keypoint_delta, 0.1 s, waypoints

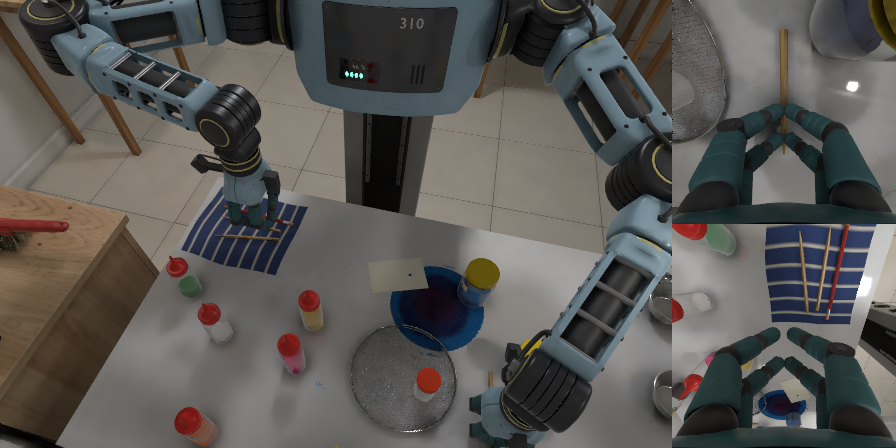R -158 585 450, 0 100 0, 28 0 96, 6, tips 19 -11 131, 19 11 131, -19 7 130, -19 -7 130. L 218 720 133, 0 100 1, 98 0 -18, 0, tips 19 7 131, 19 -7 131, -19 -7 131, -19 7 131. Base. Camera 735, -3 80 59, 100 4 0

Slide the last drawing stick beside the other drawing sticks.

R499500499501500501501500501i500501500m500499499r500501499 L498501488498501498498501498t500498499i500502500m500501499r500499500 B501500500
